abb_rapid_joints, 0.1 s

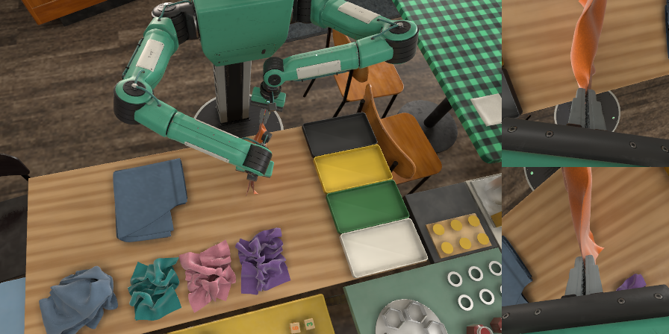R joints 106 23 -110 84 -59 84 -100, 599 -84 240, -27 6 -96, 43 90 -6, 3. L joints 112 23 -105 129 -93 67 82, 415 0 243, 20 -16 -97, -42 -90 6, 3. Torso joints 655. Base. Camera 1034 -239 1293, -39 13 -91, 25 97 3
T_ROB_R: MoveAbsJ [106.0,23.0,-110.2,83.9,-58.9,84.2,-99.9], vmax, fine, tool0;
T_ROB_R: g_MoveTo 2.6;
T_ROB_L: MoveAbsJ [111.5,22.6,-104.6,128.9,-92.7,67.1,82.5], vmax, fine, tool0;
T_ROB_L: g_MoveTo 2.5;
Set_torso [655.5];
Set_base [0.0,0.0,0.0];

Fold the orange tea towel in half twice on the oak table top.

T_ROB_R: MoveAbsJ [107.5,26.2,-111.2,89.6,-58.3,82.5,-90.8], vmax, fine, tool0;
T_ROB_R: g_MoveTo 3.3;
T_ROB_L: MoveAbsJ [110.6,26.6,-104.0,131.7,-92.1,65.2,74.3], vmax, fine, tool0;
T_ROB_L: g_MoveTo 3.3;
Set_base [-0.1,0.0,0.0];
